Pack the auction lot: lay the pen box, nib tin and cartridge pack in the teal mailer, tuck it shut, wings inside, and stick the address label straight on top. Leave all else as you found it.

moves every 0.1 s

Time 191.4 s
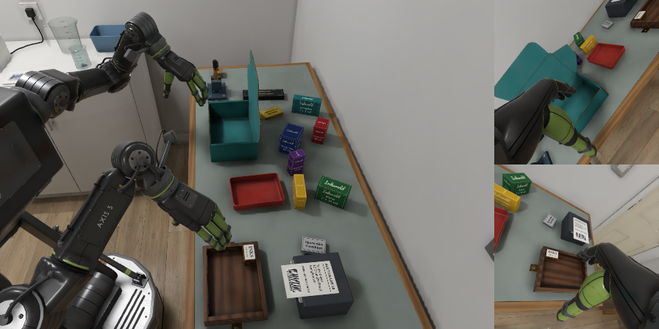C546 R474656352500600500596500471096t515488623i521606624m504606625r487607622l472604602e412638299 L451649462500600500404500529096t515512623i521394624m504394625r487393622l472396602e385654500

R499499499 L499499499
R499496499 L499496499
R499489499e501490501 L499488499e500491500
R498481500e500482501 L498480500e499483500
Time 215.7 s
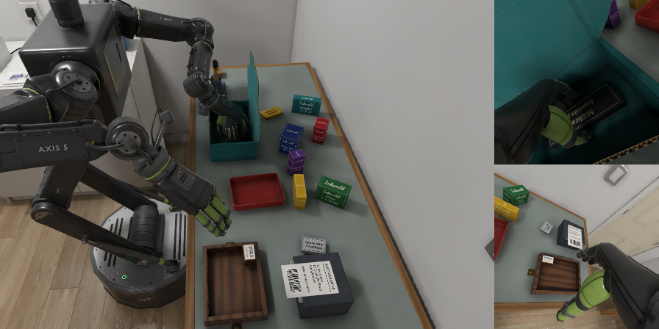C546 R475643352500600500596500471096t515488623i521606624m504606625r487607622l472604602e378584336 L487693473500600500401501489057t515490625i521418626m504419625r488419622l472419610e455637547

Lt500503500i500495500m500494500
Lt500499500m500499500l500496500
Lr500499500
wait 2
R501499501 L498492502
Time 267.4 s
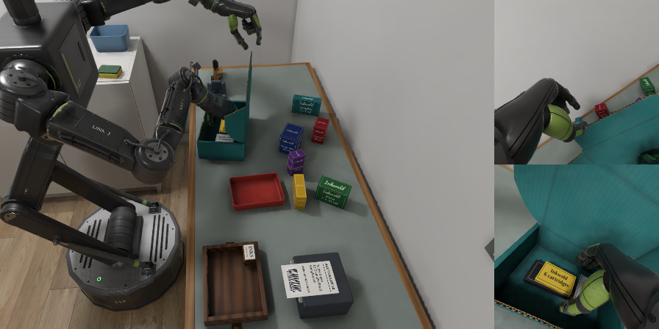C546 R481683472504598517600497492080t515500624i521594626m504594625r488594622l472595607e441645390 L502617488536590476408538507013t515473625i515434625m506457574r490460566l479461560e422604564

R501526497
R500516498
R499508498
R499502499
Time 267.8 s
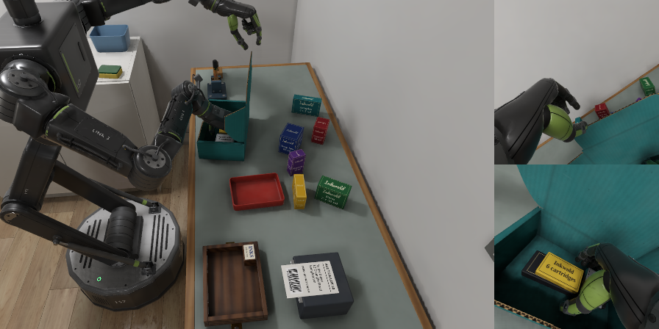C546 R481691472504598517600497492080t515500624i521594626m504594625r488594622l472595607e439649389 L502617488536590476408538507013t515473625i515434625m506457574r490460566l479461560e422604564

hold
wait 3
R499498498 L499498498
hold
hold
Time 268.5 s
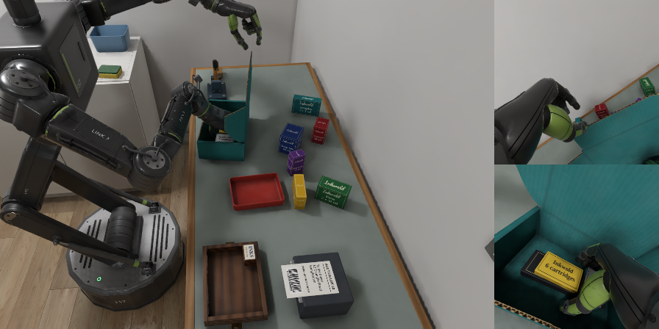C546 R481691471505598517600497492080t515500624i521594626m504594625r488594622l472595607e439649389 L502617488536590476408538507013t515473625i515434625m506457574r490460566l479461560e423604563

hold
R499500499 L499502499
R499501500 L499507499t500498500i500501500
R499503500 L499513499
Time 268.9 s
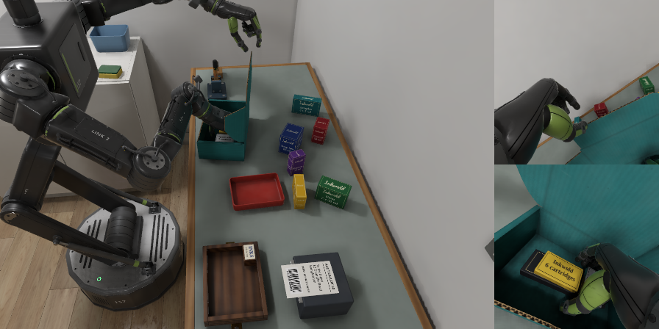C546 R481692471505598517600497492080t515500624i521594626m504594625r488594622l472595607e439649389 L502619487536590476408538507012t515473625i515434625m506457574r490460566l479461560e423605564

R498504500e501499500 L499516500
R499505499 L499517501t500494499i500505499m500500499r500500499l500500499
R500504499 L499514501t500499500i500501500m499500500r499500500l500501500
R499504499 L499510500t500495499i500504499m500500499r500500499l500500499
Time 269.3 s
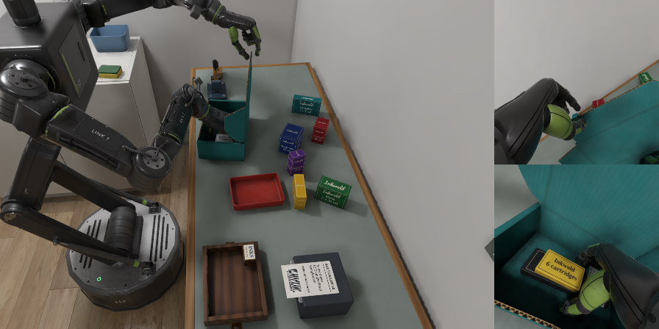C546 R481693471505598517600497492081t515499624i521594626m504594625r488594622l472595607e439649389 L502626488536590476408538507007t515469624i515437625m506457574r490460566l479461559e422609565

L499506499t500502500i500499500m500500501r500500501l500500501
Le500498501
Rt500501500 L500500500
hold
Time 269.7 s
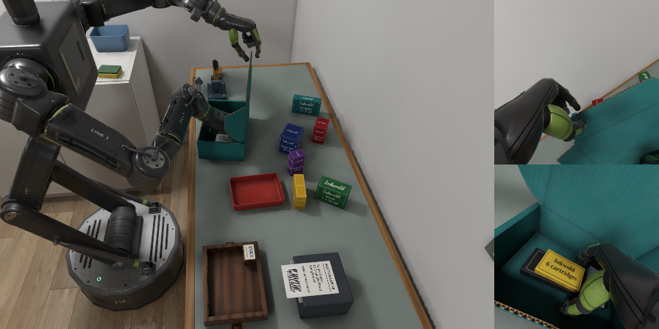C546 R482693471505598517600497492081t515498624i521594626m504594625r488594622l472595607e439649389 L503627488536590476408538507009t515470624i515436625m506457574r490460567l479461560e422609565

Rt500502500
L499499499t500496500i500503500
hold
Lt500496500
Rt500503501 Lt500496500i500503500
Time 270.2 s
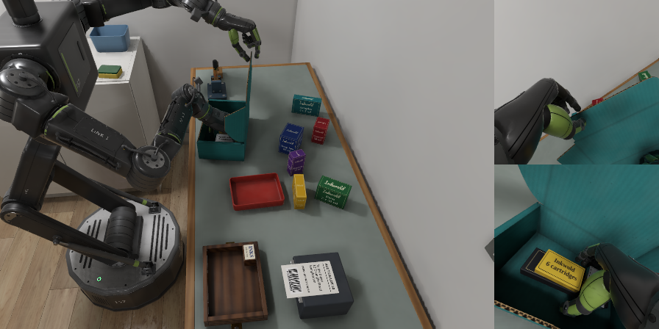C546 R482693471505598517600497492081t515498624i521594626m504594625r488594622l472595607e439649389 L503627488536590476408538507004t515467624i516439625m506457574r490460567l479461560e422609565

Rm500501501 Li500503500
Lt499496500i500503500
Lt499496500i500503500
Lt500496500i501503500
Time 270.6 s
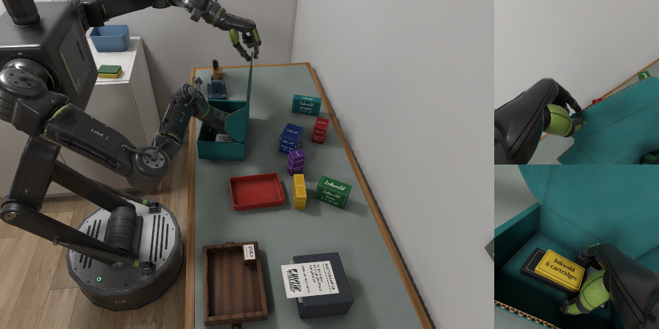C546 R481693471505598517600497492080t515499625i521594626m504594625r488594622l472595607e439649389 L502627488536590476408538507000t515464624i516442625m506457574r490460567l479461560e422609565

Rt500503500 Lt500495500i500504500
Rm499502500 Lt500495500
Lt500500499i500504501
Lt501490496i501509496m500500499r500500498l500500499
